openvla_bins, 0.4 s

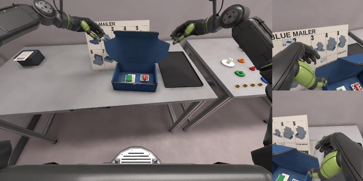R 198 -270 514, -71 39 59, 7 -80 60, 53, tips 15 13 125, 21 80 125, 4 80 125, -12 81 121, -28 83 109. L -191 -291 530, 71 46 54, -7 80 -60, 52, tips 15 -14 125, 21 -80 125, 4 -80 125, -12 -81 122, -27 -82 109. Base. Head 0 52. Camera 1312, 0 -61 -79

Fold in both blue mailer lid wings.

126 129 129 127 127 128 139 128 128 128 128 128 128 128 128 128 128 128 128 128 128 128 129 128 129 128 128 128 138 128 128 128 128 128 128 128 128 128 128 128 128 128 128 128 128 128 128 128 128
